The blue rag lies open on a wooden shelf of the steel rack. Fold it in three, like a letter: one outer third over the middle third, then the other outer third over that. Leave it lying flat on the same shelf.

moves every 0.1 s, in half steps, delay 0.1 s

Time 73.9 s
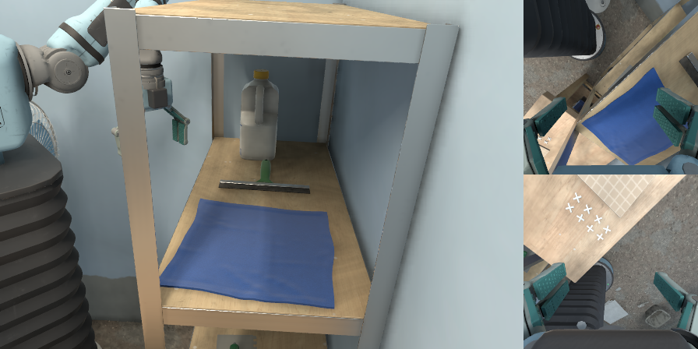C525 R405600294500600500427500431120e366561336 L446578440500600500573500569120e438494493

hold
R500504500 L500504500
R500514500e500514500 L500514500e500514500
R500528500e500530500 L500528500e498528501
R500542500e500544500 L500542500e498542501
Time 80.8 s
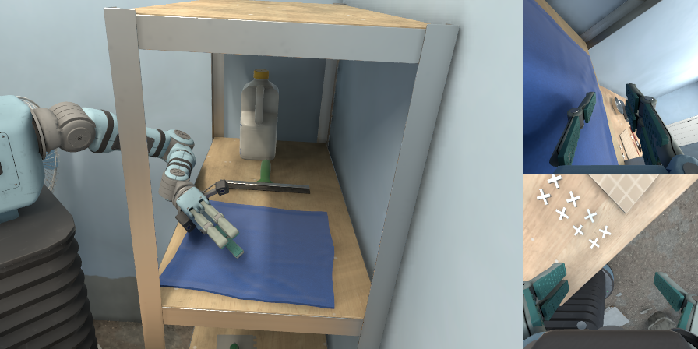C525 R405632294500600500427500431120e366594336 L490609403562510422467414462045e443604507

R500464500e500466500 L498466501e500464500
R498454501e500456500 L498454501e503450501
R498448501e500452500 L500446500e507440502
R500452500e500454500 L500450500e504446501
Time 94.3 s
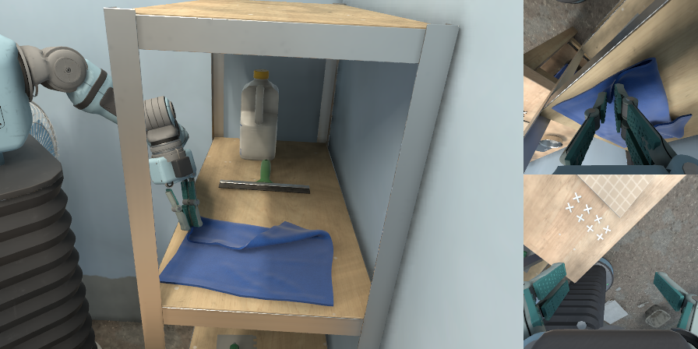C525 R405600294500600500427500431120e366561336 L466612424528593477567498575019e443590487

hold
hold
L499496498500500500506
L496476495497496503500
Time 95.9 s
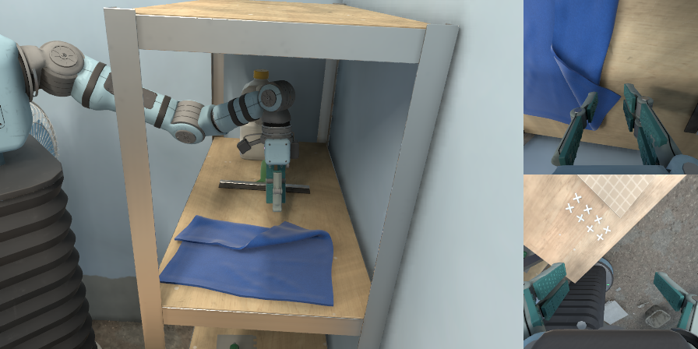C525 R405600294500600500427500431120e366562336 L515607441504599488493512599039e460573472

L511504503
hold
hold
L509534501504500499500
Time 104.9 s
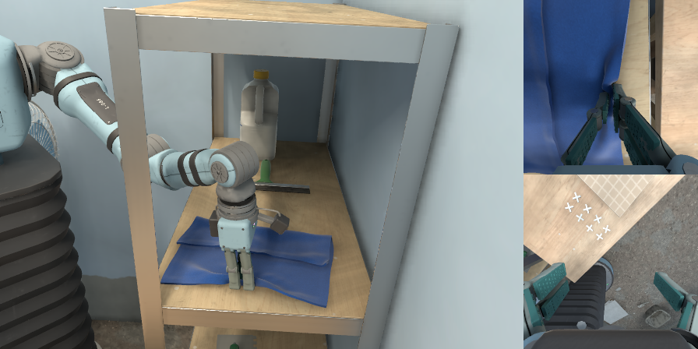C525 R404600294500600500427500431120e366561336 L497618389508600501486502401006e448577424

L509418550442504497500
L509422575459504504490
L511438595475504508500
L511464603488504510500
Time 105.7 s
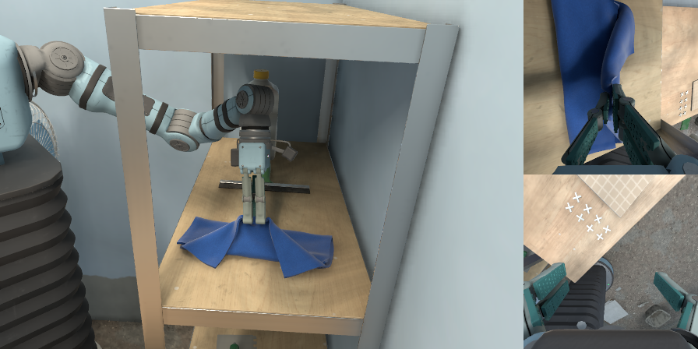C525 R405600294500600500427500431120e366561335 L502604421503593465484466407005e457578472

L506540540506500506500
L503512522506500505500
L501498510
L499498503
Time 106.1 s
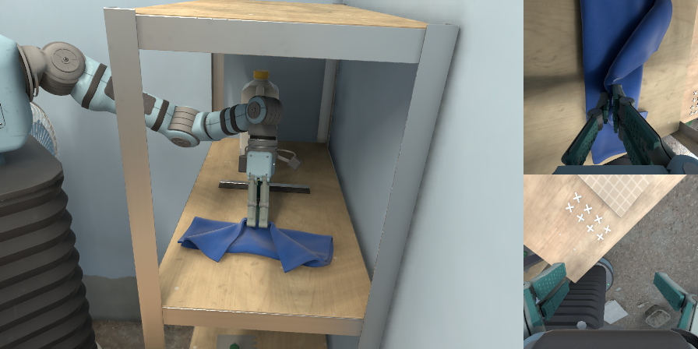C525 R405600294500600500427500431120e366561336 L503611429498595468486468406005e456578477

hold
hold
L502494514500500500529
L503484522
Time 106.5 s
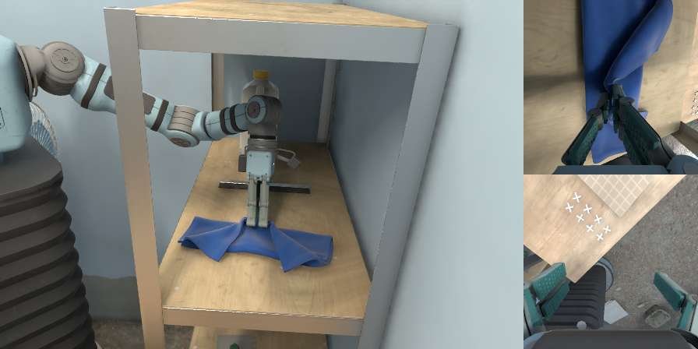C525 R405600294500600500427500431120e366561336 L503611429499595468486468406005e456578477

L502460518501498496500
L497444505503498491534
L485454486504496486500
L472480471505496482500
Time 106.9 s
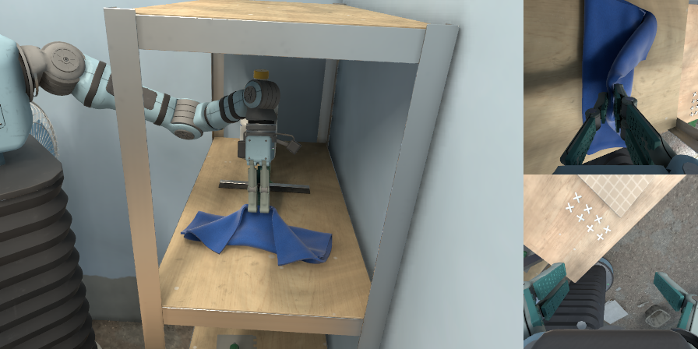C525 R405600294500600500427500431120e366561336 L503603432504595470486471406014e457574481

L459496456503496476500
L450500448502496472500
L445504444499498469500
L444508440496498468500
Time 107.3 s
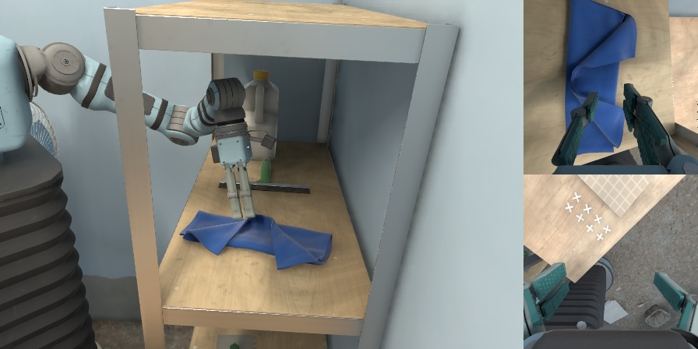C525 R405600294500600500427500431120e366561336 L495601423523593473484476404039e454578482

L444514442494498468500
L450518446496496466500
L462520457499494465500
L473518473503494470500
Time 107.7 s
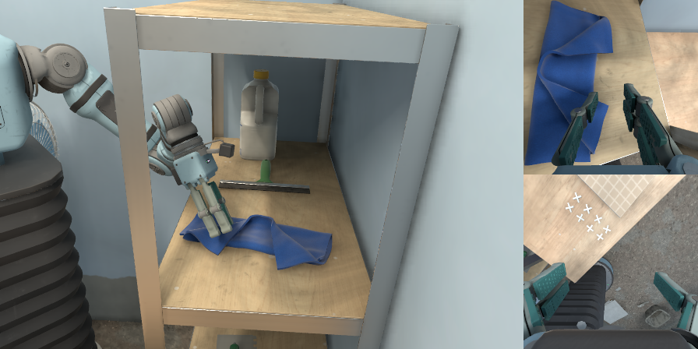C525 R405600294500600500427500431120e366561336 L484604412547583471480478404039e444595471

L484512488502496480500
hold
hold
hold
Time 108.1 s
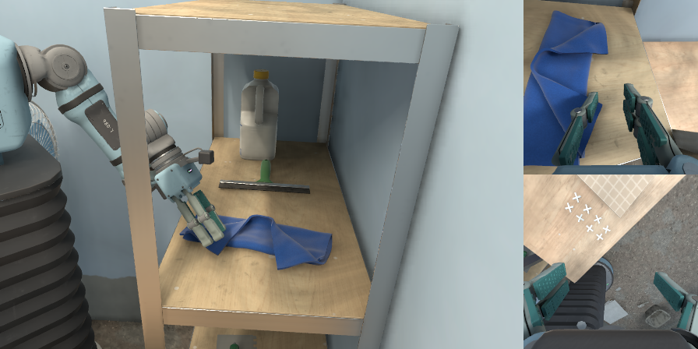C525 R405600294500600500427500431120e366561336 L481606409557578474480482404039e432605462

L503538518508496504500
L506570532512492505500
L502566527509494503500
L498538513504498501500
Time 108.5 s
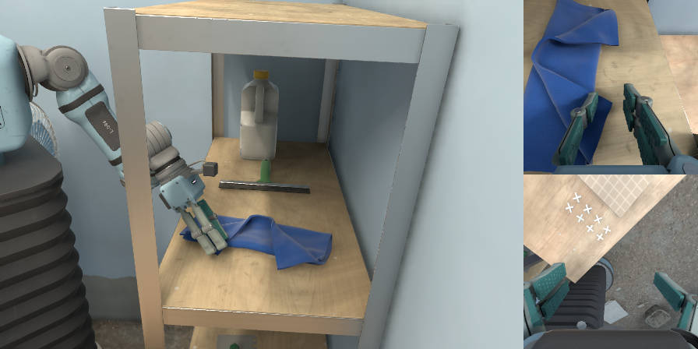C525 R405600294500600500427500431120e366561336 L483615413556580480484486402039e429607465

L497518505
L500516500501500502492
L503512501
L503510503499500504483
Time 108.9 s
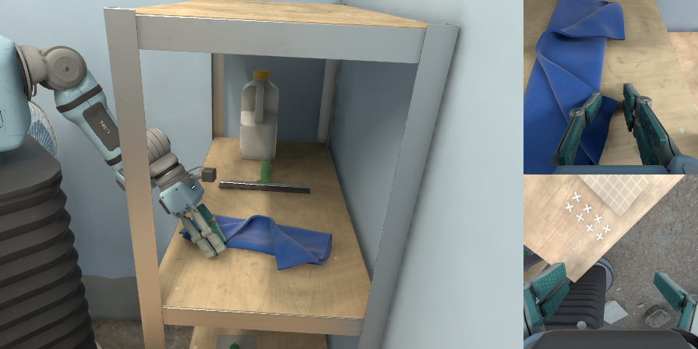C525 R404600294500600500427500431120e366561336 L482617414557580481484488402034e427608467

L504510505
L505508509501500502490
L505508511
L508508512503498501492
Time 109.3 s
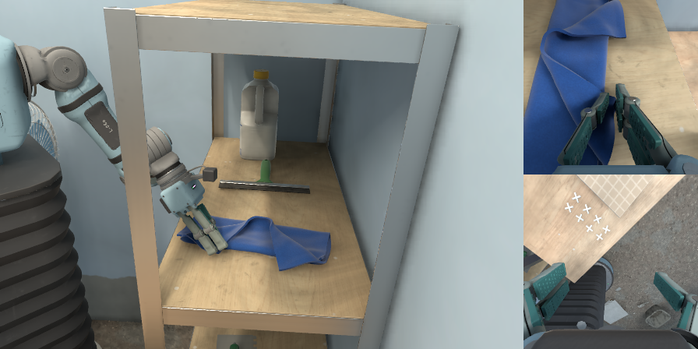C525 R404600294500600500427500431120e366561335 L482617415556580480483487402014e428607470

L509508514503498501492
L508508512503500501495
L505508509
hold
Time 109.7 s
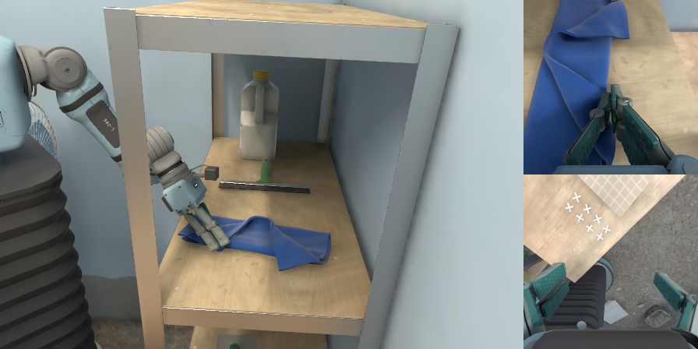C525 R404600294500600500427500431120e366561336 L483617416556580480484487402000e429606472

L504508505
hold
L504506505503498501539
L502494506
L501480504500500500500
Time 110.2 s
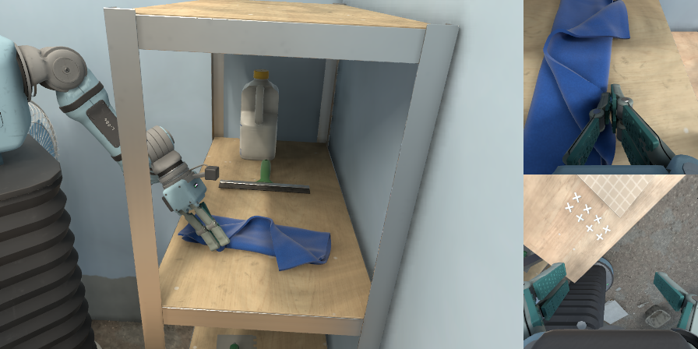C525 R404600294500600500427500431120e366561336 L483617417556580480484487402003e430606473

L501468497497502499500
L500462492
L498464488497502499500
L497470484
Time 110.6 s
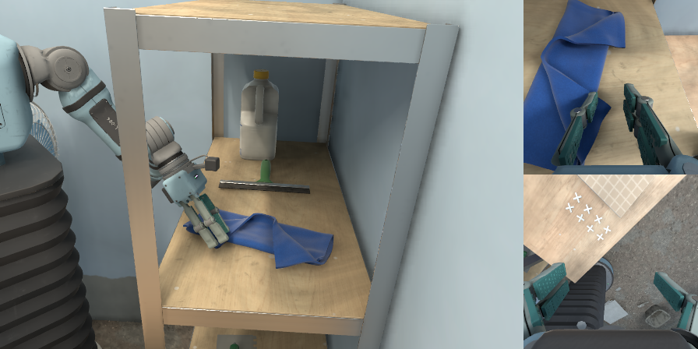C525 R405600294500600500427500431120e366561336 L483612417556580479484486402039e433604471

L498478488497502499500
L498486492
hold
hold
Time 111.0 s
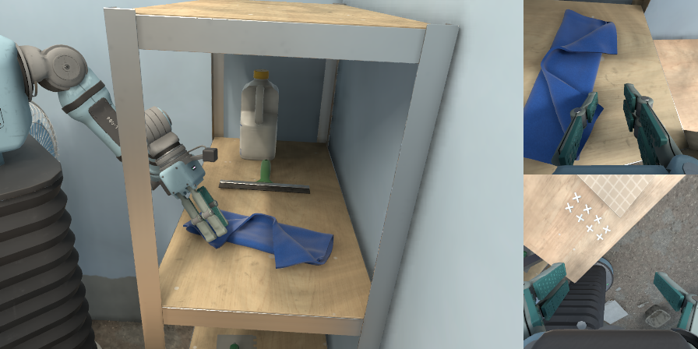C525 R405600294500600500427500431120e366561336 L482606414557579477482485403039e435603467

hold
hold
L500536521502518499500
L498568540504532501500
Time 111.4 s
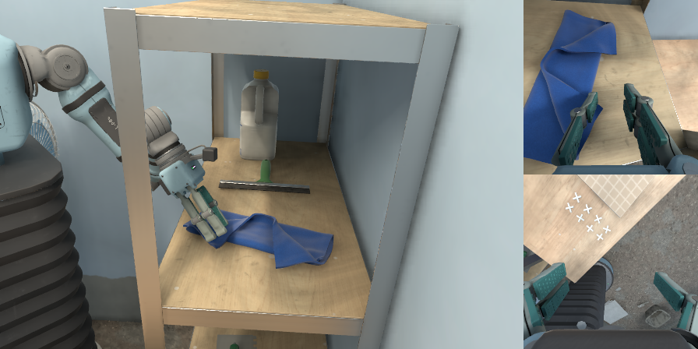C525 R405600294500600500427500431120e366561336 L482607414557579477481485403039e435603467

L496562535501526502500
L495538516
L497518503
L499516496501500504491
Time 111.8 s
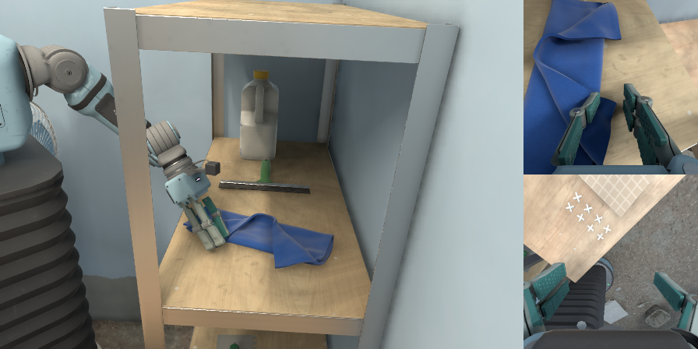C525 R405600295500600500427500431120e366561335 L482617420553579470467487407039e434597488

L501514497
L505510503499500503485
L507508508
L507508510501500502490
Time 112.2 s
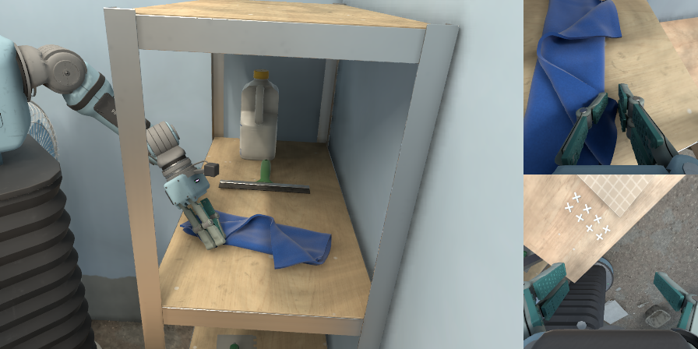C525 R404600294500600500427500431120e366561336 L482617420553579470467487407022e434597489

L508508512
L508508512501500502491
L510508512501500502492
L510508512500500500494
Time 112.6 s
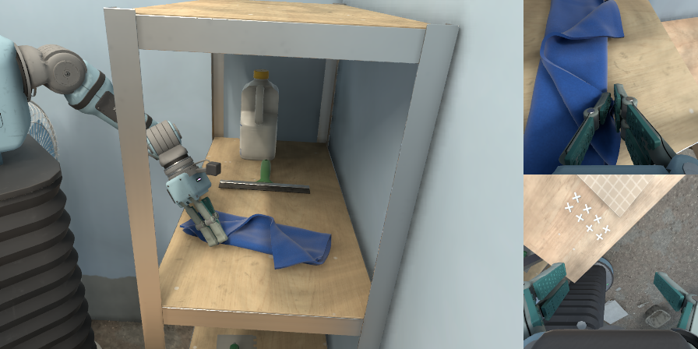C525 R404600294500600500427500431120e366561336 L482617421552580469467486407008e436594492

L509508510502500499500
hold
hold
L499484509493484511500
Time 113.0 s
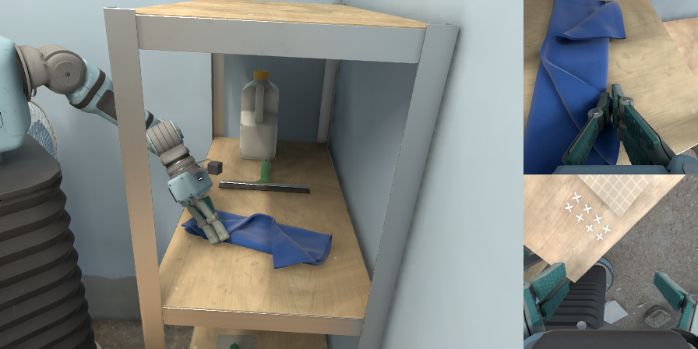C525 R404600294500600500427500431120e366561336 L483617422552580469466486407003e437592494

L492460513483468520500
L486446521482460524500
L479446534487456525500
L469460547493456525500
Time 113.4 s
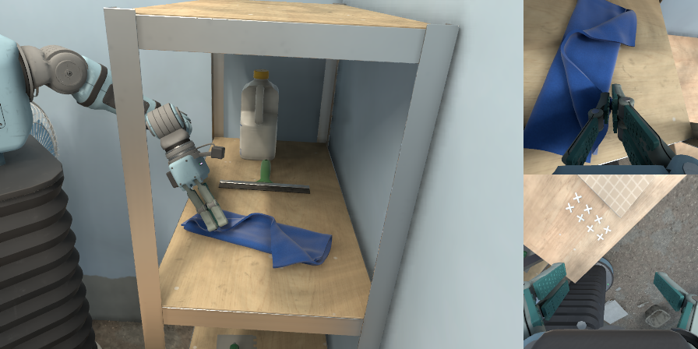C525 R405600294500600500427500431120e366561336 L481609425548583472490473404003e443584497

L461476558499454525500
L464500559504456526500
L467518556506456525500
L476528545503460522500
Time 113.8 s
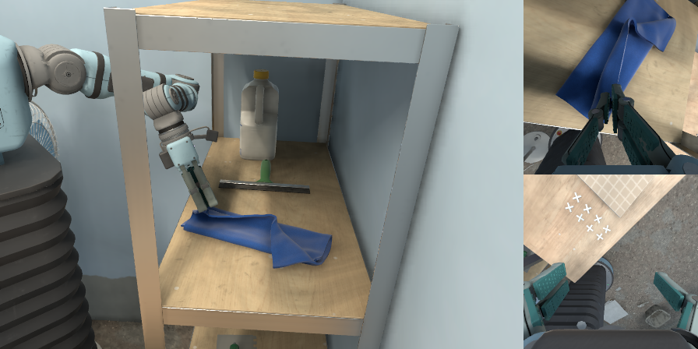C525 R404600294500600500427500431120e366561335 L473606437540590485526473407003e449564504

L483526533501464516500
L489516520501476510500
hold
hold
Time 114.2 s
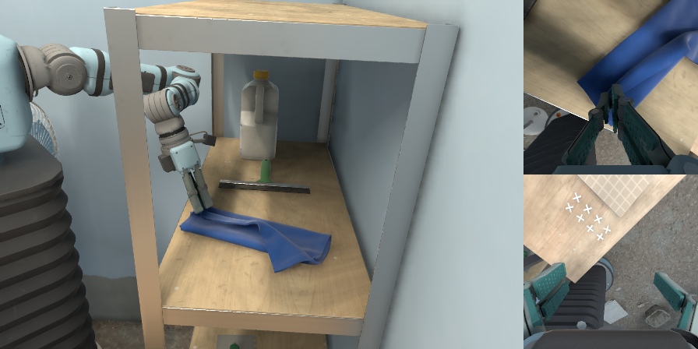C525 R405600294500600500427500431120e366561336 L470611442534594493547477415003e449558506

hold
hold
L500500500500500500525
hold
hold
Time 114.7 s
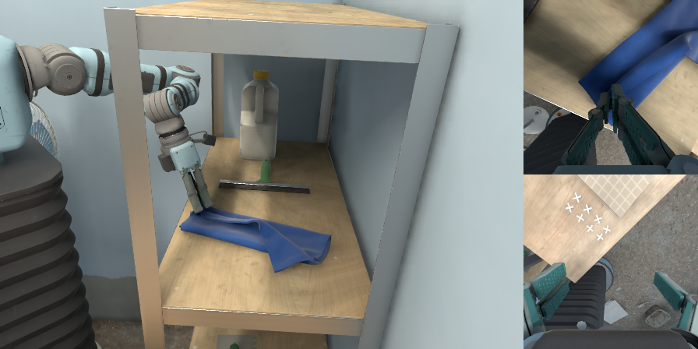C525 R405600294500600500427500431120e366561336 L470610442533594494547478415007e449559506

hold
hold
hold
L497486503501494502506
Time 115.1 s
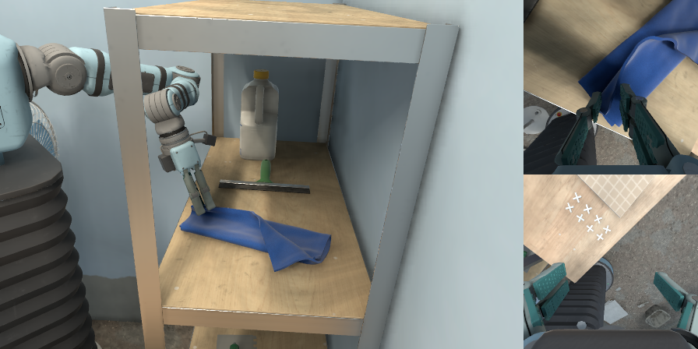C525 R405600294500600500427500431120e366561336 L470610442533594494547478415028e449559506

L495462510502484506500
L498456507499470509511
L507474496491456511500
L517490486481444512500
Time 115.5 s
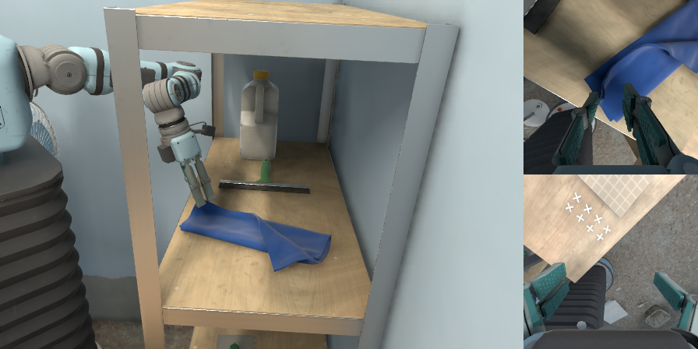C525 R405600294500600500427500431120e366561336 L469604443531595497557479420039e451557505

L523498480476434512500
L526496477474426510500
L527496473470416511500
L529496472470412511500
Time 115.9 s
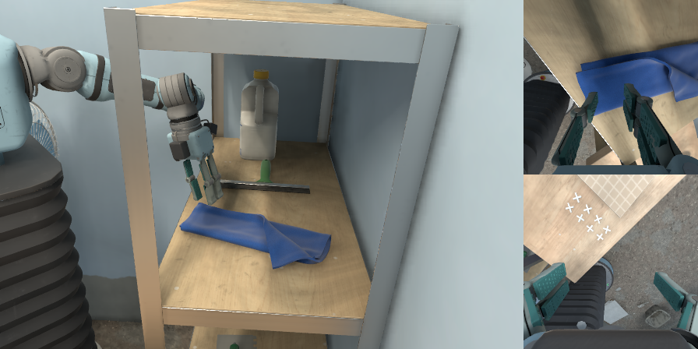C525 R405600294500600500427500431120e366562336 L474603439524597494587476458039e451568498

L530496470470410511500
L530498470470410511500
L530498468470408511500
L532498469471410513500
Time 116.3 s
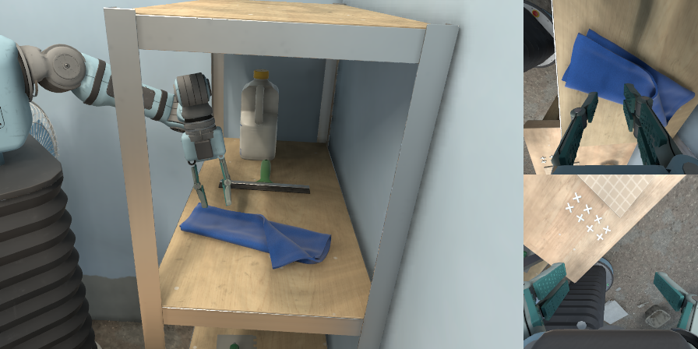C525 R405600294500600500427500431120e366562336 L480602433520597487596483525039e452575491

L534498467471408515500
L532500467472412517500
L532500467472412517500
L534500467474410518500
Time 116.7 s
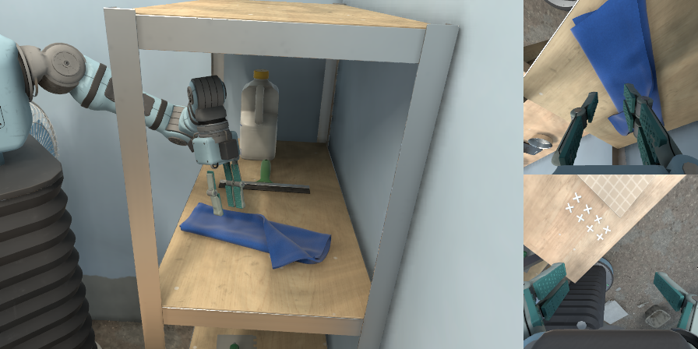C525 R405600294500600500427500431120e366562336 L487602427519596480561504579039e453580483

L534500467475408520500
L532502467475410520500
L532504467475410520500
L532504467477410522500
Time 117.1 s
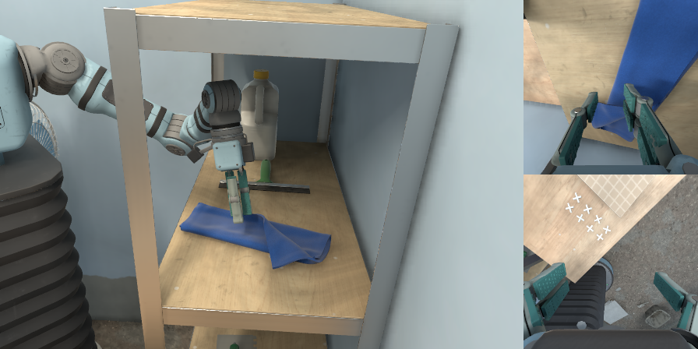C525 R405600294500600500427500431120e366562336 L494602420518595475498525597039e454582473

L532502467480408523500
L532504467482408522500
L532504467484406522500
L528506468486408521500
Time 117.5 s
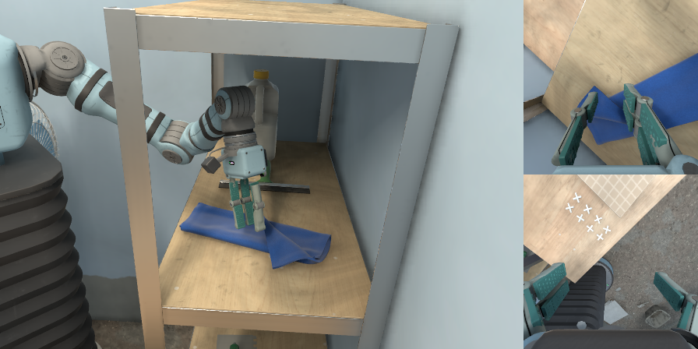C525 R405600294500600500427500431120e366562336 L501603413518595474436532570039e455583463

L528506468488408521500
L527506471491410519500
L527506471496410520500
L525508473502412518500
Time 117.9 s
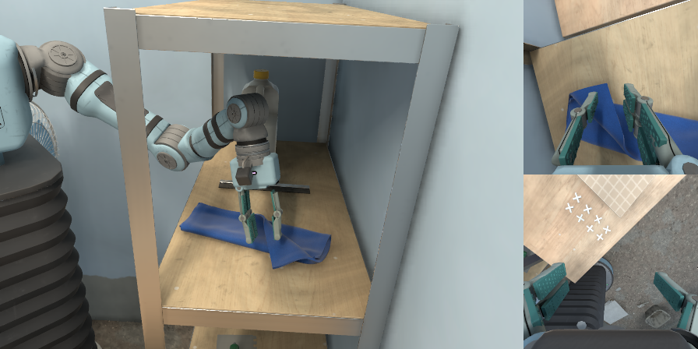C525 R405600294500600500427500431120e366562336 L507605407518596478403521512039e456581451

L523510474506414519500
L520508477510418518500
L516506483511426515500
L509502489509444510500
